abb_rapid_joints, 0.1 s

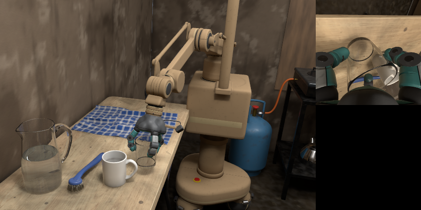R joints -77 76 110 0 69 15, 215 829 88, 8 35 -93, 45 82 35, 73, tips 0 -50 119, 39 22 119, -40 23 119. Torso joints 64. Camera -14 1713 592, 20 -91 -35, -97 -23 4
MoveAbsJ [-77.5,76.5,109.9,-0.4,68.7,15.4], vmax, fine, tool0;
g_MoveTo 73.4;
Set_thumb [0.0,-50.1,119.3];
Set_index [38.5,22.2,119.5];
Set_middle [-40.4,23.3,119.5];
Set_torso [64.5];

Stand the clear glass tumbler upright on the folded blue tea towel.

MoveAbsJ [-76.3,68.1,116.7,-0.7,68.7,16.3], vmax, fine, tool0;
g_MoveTo 58.4;
Set_thumb [0.0,-45.0,118.8];
Set_index [30.1,17.6,117.4];
Set_middle [-31.6,18.4,117.4];
